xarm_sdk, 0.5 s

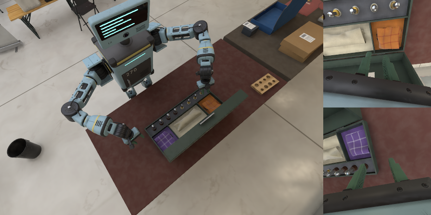R 528 -298 1015, 17 24 -95, 0 -97 -24, 55. L 549 296 1041, 19 3 -98, 33 94 9, 28. Base. Camera 896 -270 2036, -41 21 -89, 60 79 -9
right.set_servo_cartesian([528.3, -297.7, 1015.3, -165.6, -9.7, -2.4])
right.set_gripper_position(423)
left.set_servo_cartesian([549.3, 296.1, 1041.1, 174.7, 9.8, 160.0])
left.set_gripper_position(216)
base.move(0.0, 0.0, 0.0)

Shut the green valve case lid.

right.set_servo_cartesian([464.8, -327.9, 1027.5, -170.4, -10.0, 3.7])
right.set_gripper_position(562)
left.set_servo_cartesian([575.2, 254.2, 1098.2, 170.1, 8.2, 141.3])
left.set_gripper_position(193)
base.move(0.0, -0.1, 0.0)
